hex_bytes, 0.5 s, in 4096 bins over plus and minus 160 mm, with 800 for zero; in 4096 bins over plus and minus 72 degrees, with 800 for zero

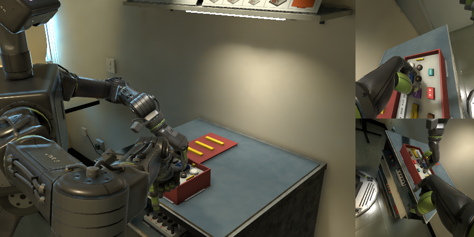R -59 536 747, 0 100 0, 14 0 99, 24, tips 15 20 124, 15 74 125, 7 44 74, -10 40 66, -22 39 60. L -18 572 968, 1 100 0, -96 0 29, 12, tips 15 -28 124, 15 -65 125, 7 -45 63, -10 -42 56, -22 -41 51. Base. Camera 640, -1 38 92, 100 2 0

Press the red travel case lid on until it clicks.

800800800800800800C148008008008008008008008008008008008008008008007D47FB7977FF80080EDD87FE80E8008008008007F481986C80380E86B806815854800800800
